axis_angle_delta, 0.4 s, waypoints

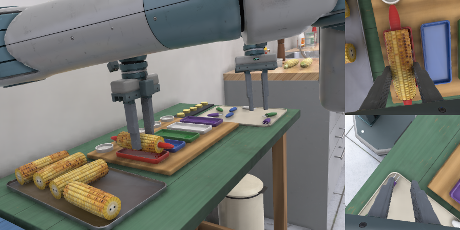R 382 -306 64, -13 23 -97, 87 49 0, 34. L 544 84 62, -1 0 -100, 0 -100 0, 44. Base. Camera 23 654 321, 57 -78 -25, -82 -57 -10

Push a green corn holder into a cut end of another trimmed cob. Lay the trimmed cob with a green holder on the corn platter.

right position: -0.7 -8.5 -1.1; rotation: 0.00 0.00 -1.00 51.8
left position: 0.0 0.0 0.0; gripper: 3.4
base: 0.0 0.0 0.0
